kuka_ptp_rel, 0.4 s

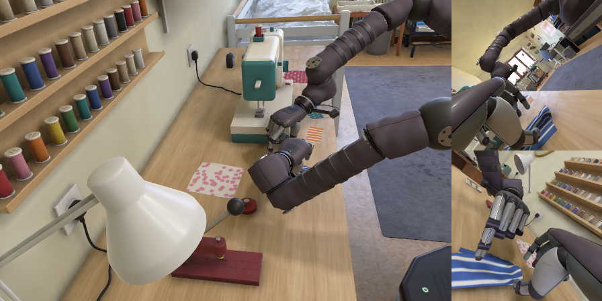R joints 25 53 36 85 26 10 -93, 741 -87 54, 34 26 -90, 60 68 42, 25, tips 15 13 140, 15 71 140, 7 35 80, -9 32 70, -22 31 63. L joints -5 78 -21 53 -116 -94 35, 666 -34 43, -10 -58 -81, 42 71 -57, 24, tips 15 -14 140, 15 -71 141, 6 -35 80, -9 -32 70, -22 -31 62. Torso joints 461. Camera 677 841 674, 20 -81 -55, -98 -19 -8

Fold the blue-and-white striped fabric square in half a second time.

R: GRIP(24.8)
L: PTP_REL {A1 0.13, A2 -0.01, A3 -0.08, A4 -0.27, A5 -0.02, A6 -0.25, A7 0.15}
L: GRIP(24.4)
